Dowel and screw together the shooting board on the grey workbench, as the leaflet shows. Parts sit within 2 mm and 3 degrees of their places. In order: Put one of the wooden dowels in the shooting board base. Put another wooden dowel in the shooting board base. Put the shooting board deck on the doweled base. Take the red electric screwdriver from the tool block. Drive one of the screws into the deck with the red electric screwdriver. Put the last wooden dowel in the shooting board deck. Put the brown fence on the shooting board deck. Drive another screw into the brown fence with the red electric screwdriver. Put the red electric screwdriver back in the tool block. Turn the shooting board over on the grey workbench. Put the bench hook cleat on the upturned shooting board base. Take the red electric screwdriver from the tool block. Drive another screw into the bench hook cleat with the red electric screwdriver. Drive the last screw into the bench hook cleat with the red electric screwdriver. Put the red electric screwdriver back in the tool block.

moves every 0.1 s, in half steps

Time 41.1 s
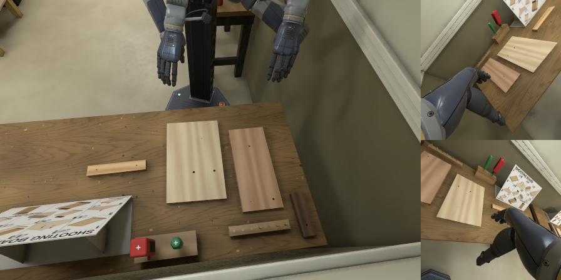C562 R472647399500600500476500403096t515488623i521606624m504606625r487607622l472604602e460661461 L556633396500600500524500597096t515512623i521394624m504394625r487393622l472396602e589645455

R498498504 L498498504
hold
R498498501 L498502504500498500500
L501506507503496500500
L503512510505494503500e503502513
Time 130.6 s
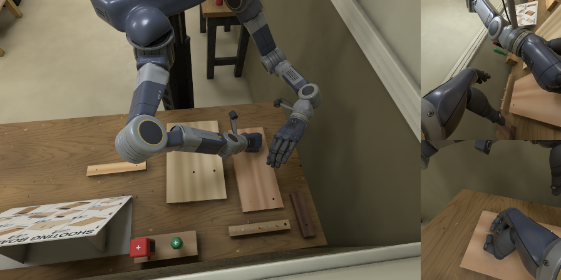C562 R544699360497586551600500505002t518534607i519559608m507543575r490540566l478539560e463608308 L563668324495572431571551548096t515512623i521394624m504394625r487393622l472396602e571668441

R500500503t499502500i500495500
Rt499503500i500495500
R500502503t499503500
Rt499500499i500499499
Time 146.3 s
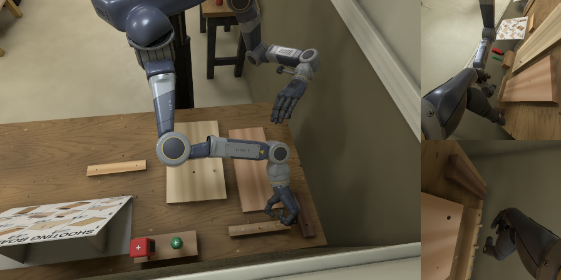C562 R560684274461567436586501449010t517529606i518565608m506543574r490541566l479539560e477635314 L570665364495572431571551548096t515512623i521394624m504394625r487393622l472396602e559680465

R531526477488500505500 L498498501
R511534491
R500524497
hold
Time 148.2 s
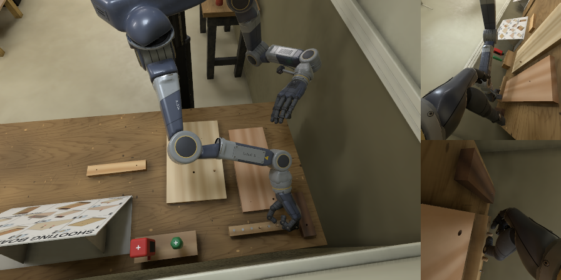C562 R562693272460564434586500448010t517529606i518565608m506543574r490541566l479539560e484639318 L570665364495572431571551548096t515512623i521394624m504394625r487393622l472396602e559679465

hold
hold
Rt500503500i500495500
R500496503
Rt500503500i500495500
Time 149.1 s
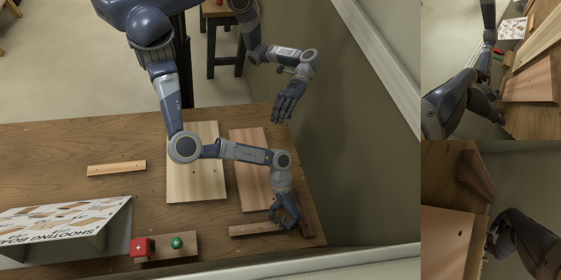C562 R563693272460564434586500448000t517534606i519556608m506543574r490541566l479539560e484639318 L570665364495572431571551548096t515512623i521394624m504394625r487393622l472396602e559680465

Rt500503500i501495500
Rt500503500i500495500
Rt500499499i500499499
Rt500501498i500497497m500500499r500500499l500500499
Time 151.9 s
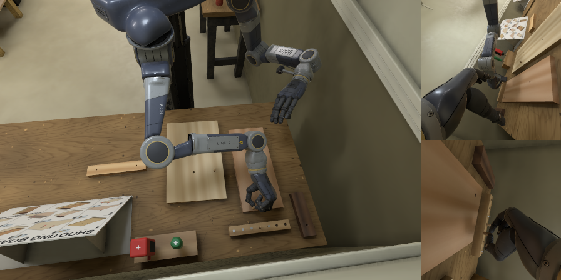C562 R542687284460564434585499447000t518535606i519553608m506544566r490541558l478541552e465639314 L570665363495572431571552548096t515512623i521394624m504394625r487393622l472396602e559679465

R408502561500506503500e434514505 L478508474
R409502560e438512507 L467514457502502499500
R410504561498504501500e441510510 L458516444503502500500
R410506561498504501500e443510513 L451520431501504502500
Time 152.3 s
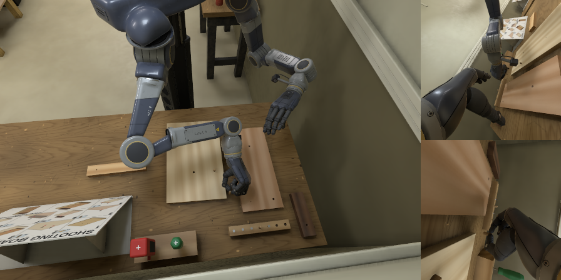C562 R522688297458563435583499445000t518535606i519553608m506544566r490541558l478541552e451641315 L563668354493573432572551547096t515512623i521394624m504394625r487393622l472396602e561678461

R412506560500506503500e445506515 L449524426500504500500
R410504561e446502516 L446522422500504500500
R410502561500504500500e446498513 L443518422500504500500
R421506552500504500500e453496513 L441516422500504500500
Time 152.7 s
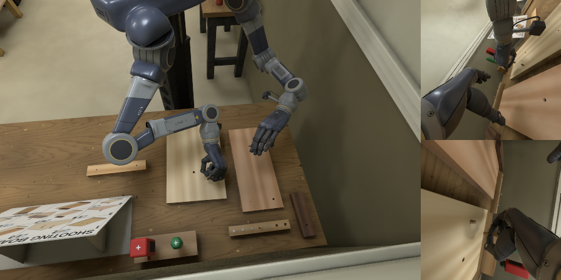C562 R500689312456563436582499443000t518535606i519553608m506544566r490541558l478541552e437641319 L550674334490574433574551545096t515512623i521394624m504394625r487393622l472396602e564675451

R435506541500504503500 L443516422498504501500
R452510530 L446518422498504501500
R467514522 L445520424501502502500
R476514518 L444518427501502502500
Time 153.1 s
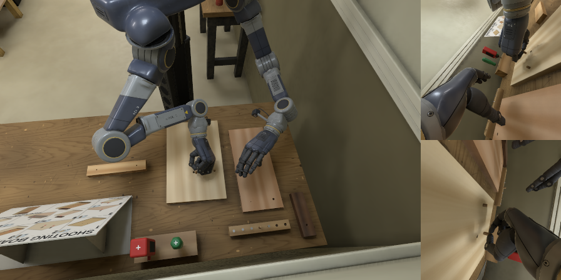C562 R491692317455563436581500442000t518535606i519553608m506544566r490541558l478541552e431640321 L538678317487575435574551543096t515512623i521394624m504394625r487393622l472396602e565670436

R482514515 L447516430500504500500
R490508510 L456512440
R497502505 L465510454498502501500
L477506469
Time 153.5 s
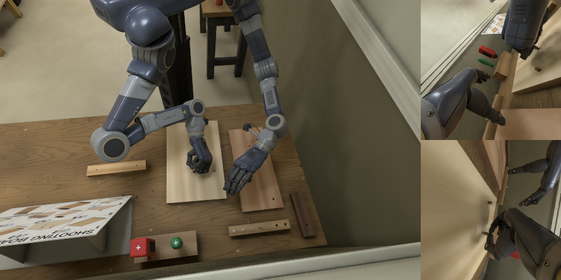C562 R489694319455563437581500442000t518535606i519553608m506544566r490541558l478541552e430641321 L528681304485575435575551542096t515512623i521394624m504394625r487393622l472396602e561665423

L486504483
R500498503 L494500492
hold
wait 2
R500500503
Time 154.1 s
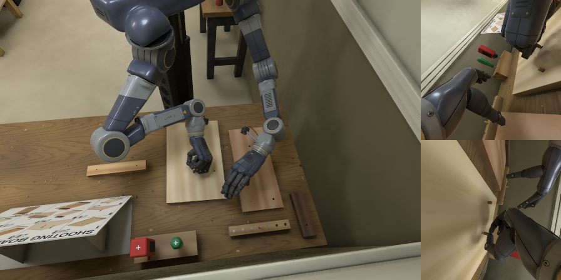C562 R489694319454563437581500442000t518535606i519553608m506544566r490541558l478541552e430641321 L527682302485574435575551542096t515512623i521394624m504394625r487393622l472396602e559663420

R498502504
R498504504
R500504503
R500504503
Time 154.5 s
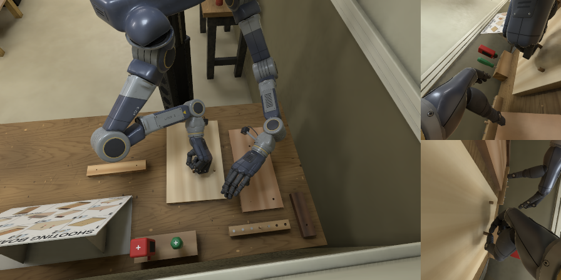C562 R489695319454563437581500442000t518535606i519553608m506544566r490541558l478541552e430641321 L527682302485574435575551542096t515512623i521394624m504394625r487393622l472396602e559663421

R500504503
hold
hold
hold
hold
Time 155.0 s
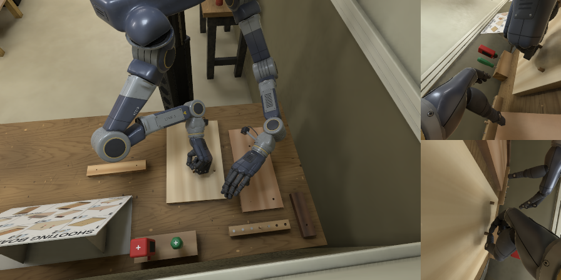C562 R489695319454563437581500442000t517535606i519553608m506544566r490541558l478541552e430641321 L527682302485574435575551542096t515512623i521394624m504394625r487393622l472396602e559663421

hold
R498500501
R498502501
hold
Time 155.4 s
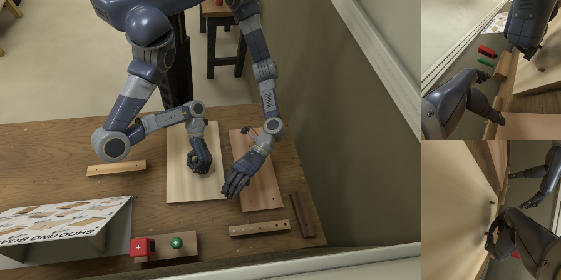C562 R489695319454563437581500442000t517535606i519553608m506544566r490541558l478541552e430641321 L527682302485574435575551542096t515512623i521394624m504394625r487393622l472396602e559663421

R498502501
R500504500
R501504502
hold
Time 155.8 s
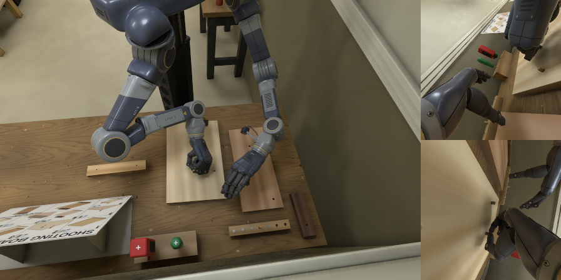C562 R489696318454563437581500441000t517535606i519553608m506544566r490541558l478541552e430641322 L527682302485574435575551542096t515512623i521394624m504394625r487393622l472396602e559663420

R500502503 L500498503
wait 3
Rt500502499i500498499
Rt500499500i500499500
Rt500498500i500502500
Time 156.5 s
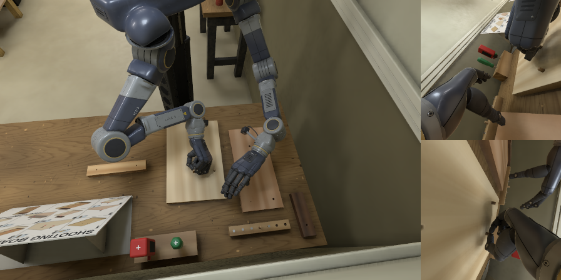C562 R489696319454563437581500441000t517535606i519553608m506544566r490541558l478541552e430642322 L527682302485574435575551542096t515512623i521394624m504394625r487393622l472396602e559663421

Rt500497501i500503500
Rt500496500i500505500
Rt500494501i499510500m500499504r500499503l500498502
Rt501497500m500500506r500498503l501498503
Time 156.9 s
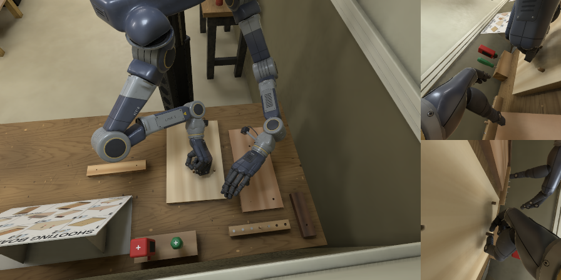C562 R489696319454563437581500442006t517530606i519559608m506544566r490541558l478541553e430642322 L527682302485574435575551542096t515512623i521394624m504394625r487393622l472396602e559663421

Rm500500506r500499506l501497503
Ri499502500m500500505l500500505
Rl500500503
R500498500503500497500r500500502l500501503
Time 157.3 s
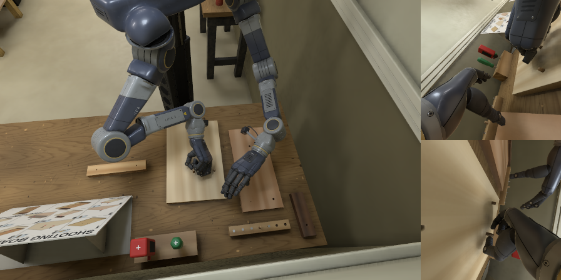C562 R489696318454563437581500442010t518529606i518565608m506543573r490540564l479539558e431642322 L527682302485574435575551542096t515512623i521394624m504394625r487393622l472396602e559663421

R500496500508500494500m500500501r500500502
R498494501514500489500
R497492500520500483500
R496490498525500480500
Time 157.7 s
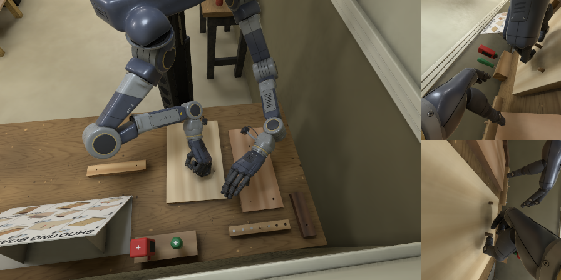C562 R489696318460572444581500441010t518529606i518565608m506543574r490540566l479539559e423636323 L527682302485574435575551542096t515512623i521394624m504394625r487393622l472396602e559663421

R497490500529500479500
R497490500531500477500
R496490498531500477500
R496492498529500479500e449434532
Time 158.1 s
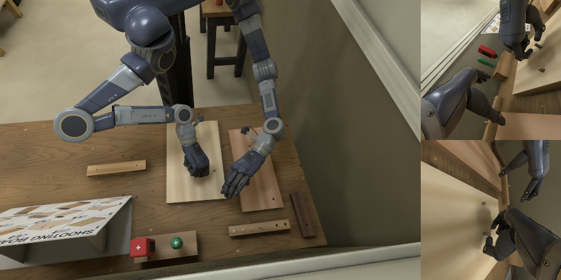C562 R489695318471587460581500441010t518529606i518565608m506543574r490540566l479539559e410624329 L527682302485574435575551542096t515512623i521394624m504394625r487393622l472396602e559663421

R499492498529500479500
R500492497525500480500
R502492496520500483500
R507496496512500490500
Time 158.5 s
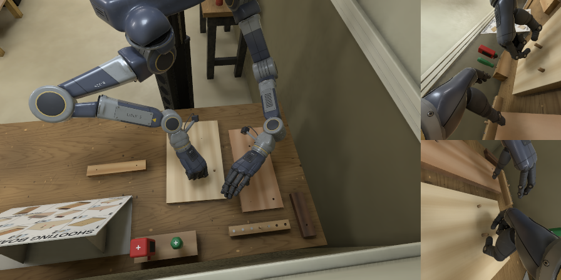C562 R489694318486597480581500441010t518529606i518565608m506543574r490540566l479539559e403612335 L527682302485574435575551542096t515512623i521394624m504394625r487393622l472396602e559663421

R515500493505500496500
R515508493
R507514496
R501516502
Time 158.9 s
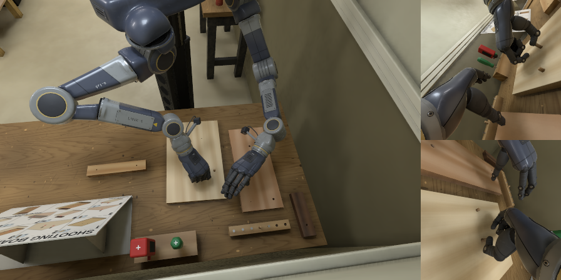C562 R492695316487598483581500441009t517530605i518565608m506543574r490540566l479539559e404613333 L527682302485574435575551542096t515512623i521394624m504394625r487393622l472396602e559663421

R498520501
R499524498t501499502
R499528498500500500500t501498503
R499526498
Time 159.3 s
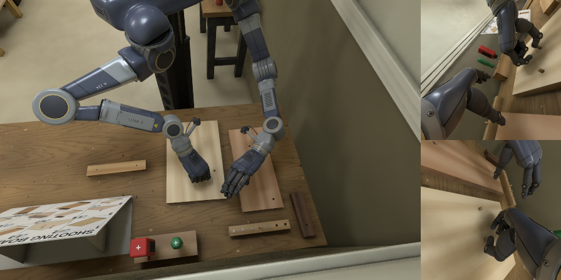C562 R492697317488598483581500441008t516531603i518565608m506543574r490540566l479539559e404616333 L527681302485574435575551542096t515512623i521394624m504394625r487393622l472396602e559663420

Rt502497504
R499520496t503496506
Rt504496507
Rt504495507
R499514496t505495508 L505498503501498502500
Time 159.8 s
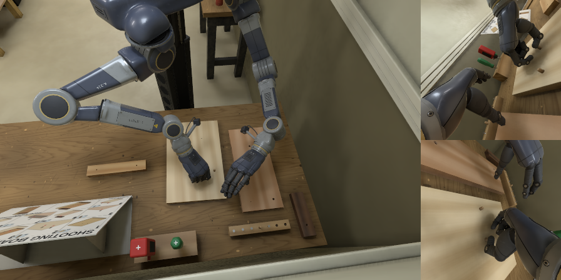C562 R492697317488598483581500442008t516531603i518565608m506543574r490540566l479539559e404616333 L527681302485574435575551542096t515512623i521394624m504394625r487393622l472396602e559663420

R499506496t505494507 L516494513504492505500
R497494497t505494507e498490501 L526486525508484509500e524512532
R497480500t504495506 L533478537510478512500
R503466503500500497500 L540474548511472514500
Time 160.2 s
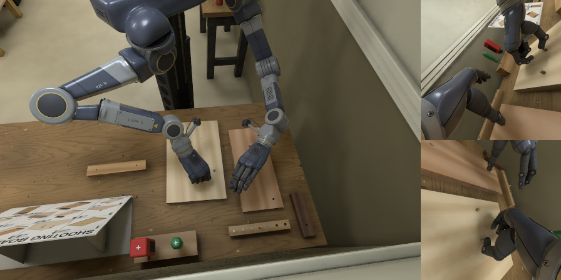C562 R492695316487598484581501441013t520527610i518565608m506543574r490540566l479539559e405612333 L533679307488577437567553552096t515512623i521394624m504394625r487393622l472396602e563666427

R509456505505502493500t499500499 L542470554511470514500
R518456506508502491500t497503496 L543470555513468515500
R526458507512502490500t497504496 L542472554514468517500
R529462507514502489500t498503497 L545474551513468515500
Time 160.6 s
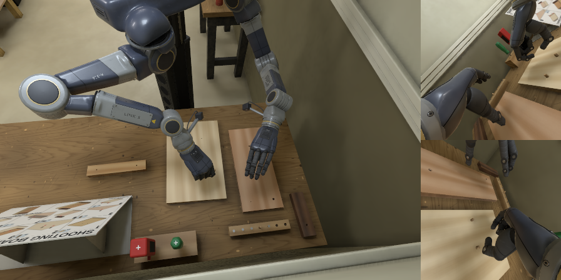C562 R496686317493599490580499440012t518528608i518565608m506543574r490540566l479539559e406603332 L542673319493581442545554571096t515512623i521394624m504394625r487393622l472396602e565671438

R529466507514502489500 L546474550513470515500
R524472506511502491500e512464493 L541476546513472515500
R518476506509502492500 L536478543511474514500
R514480504508502494500 L528482534509480511500
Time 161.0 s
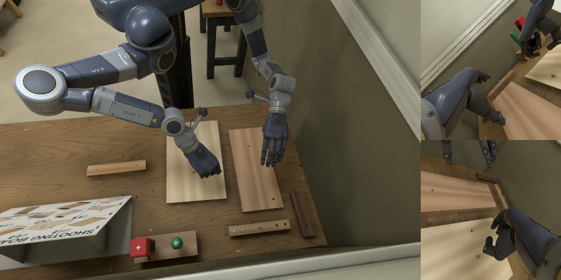C562 R502679318501600500579499439010t518529607i518565608m506543574r490540566l479539559e408596331 L552668330496586449520551584096t515512623i521394624m504394625r487393622l472396602e562675444

R510486502505500496500 L519486523505486506500
R505490503503500497500 L509492514503494503500
L502496506501498502500
R500498503
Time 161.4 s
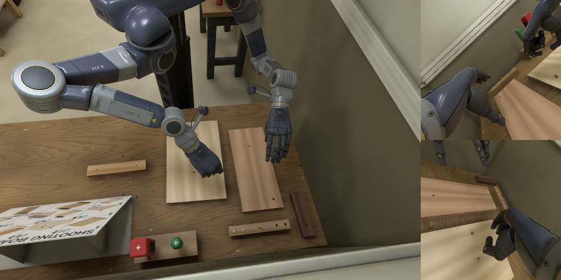C562 R503678318502600502579499439010t518529607i518565608m506543574r490540566l479539559e409593331 L554666332496587450515550585096t515512623i521394624m504394625r487393622l472396602e562676445

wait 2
R500500503
hold
Li499500500m500507500r500502500
Li497500500m500533494r500520501l501508504
Li495500500m501556473r501552487l503537506
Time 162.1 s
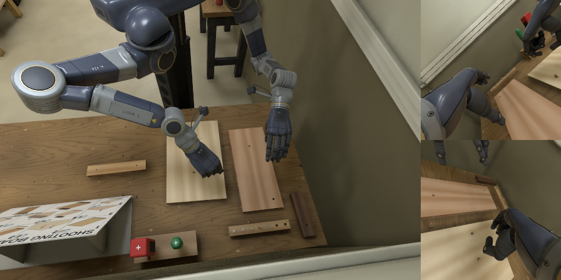C562 R503678318502600502579499439010t518529607i518565608m506543574r490540566l479539559e409593331 L554666332496587450515550585096t515512623i520394624m504404625r487398622l472397603e562676445

Li495500500m502552456r502563458l507561486
Lm502530460r502544447l507556457
Lm501509477r502516459l505528452
Lm500502492r501502485l501504470
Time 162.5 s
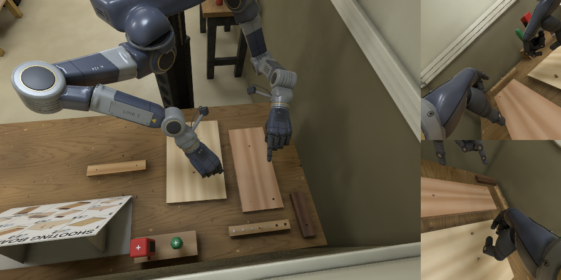C562 R503678318502600502579499439010t518529607i518565608m506543574r490540566l479539559e409594331 L554666332496587450515550585072t515512623i515395624m506456579r490460570l479462565e562676445

Lm500501494r500500498l500499493
Lm500500496r500500498l500500498
Lr500500498l500500498
Re490526503 Lr500500498l500500498
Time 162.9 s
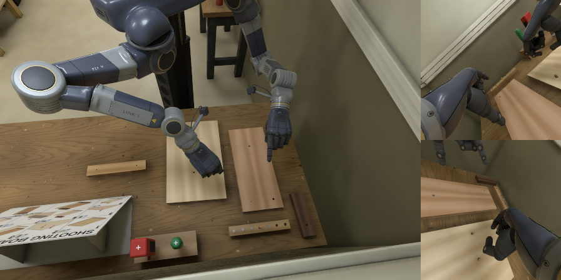C562 R503678318502600502579499439010t518529607i518565608m506543574r490540566l479539559e409594331 L554666332496587450515550585072t515512623i515395624m506456575r490460568l479461560e562676445

Re479546507 Lr500500498
Re484540506
hold
hold
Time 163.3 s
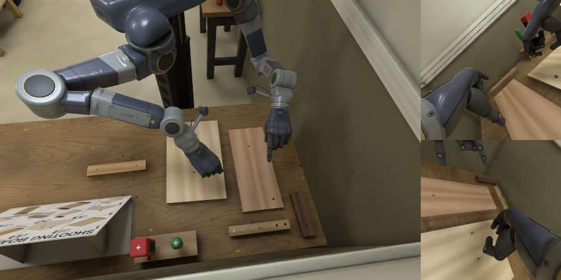C562 R503678318502600502579499439010t518529607i518565608m506543574r490540566l479539559e406601332 L554666332496587450515550585072t515512623i515395624m506456575r490460567l479461560e562676445

hold
B500500497
B498501489
B496502478
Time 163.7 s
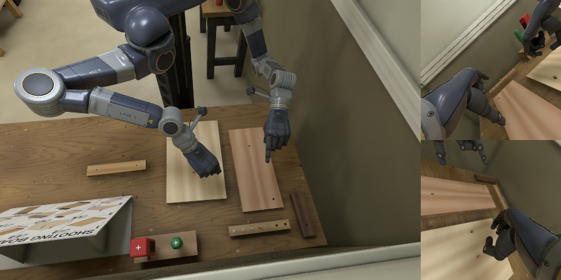C562 R500678318502600502578500437010t518529607i518565608m506543574r490540566l479539559e405601334 L552667331495587450517550585072t515512623i515395624m506456575r490460566l479461560e562676444

B495503466
B493504456
B491504447
B490505439
